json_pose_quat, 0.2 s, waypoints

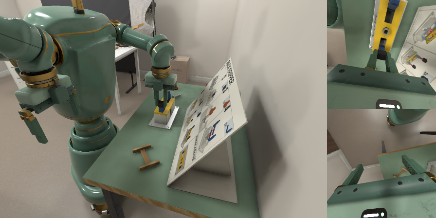R 287 -379 973, 0 0 -100, 0 100 0, 110. L 480 -91 905, 0 0 -100, 100 -1 0, 23. Base. Camera 659 -643 1254, -25 80 -55, 96 29 -1
{"right": {"position": [0.287, -0.379, 0.973], "rotation": [0.001, 0.000, -1.000, 0.000], "gripper": 0.110}, "left": {"position": [0.480, -0.091, 0.905], "rotation": [0.001, -0.709, -0.705, 0.001], "gripper": 0.023}, "base": [0.000, 0.000, 0.000]}

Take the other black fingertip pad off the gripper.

{"left": {"position": [0.480, -0.090, 0.911], "rotation": [0.000, -0.709, -0.705, 0.001], "gripper": 0.001}}
